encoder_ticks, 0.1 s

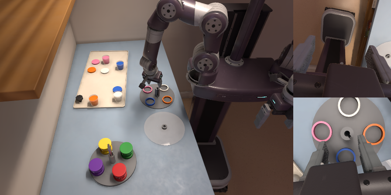R joints 104 2 64 104 -61 28 159, -84 -390 120, -38 17 -91, 40 91 0, 56. L joints -34 -3 34 93 0 56 34, 349 -6 323, 0 0 -100, 0 -100 0, 94. Torso joints 769. Base. Camera 745 -434 853, -70 0 -72, 0 100 0
3228,2071,2775,3234,1352,2369,3859,56,1663,2017,2433,3102,2049,2688,2432,94,769,0,0,2048

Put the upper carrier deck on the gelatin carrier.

3273,2058,2827,3209,1315,2372,3894,56,1662,2020,2427,3105,2048,2688,2433,94,767,0,0,2048
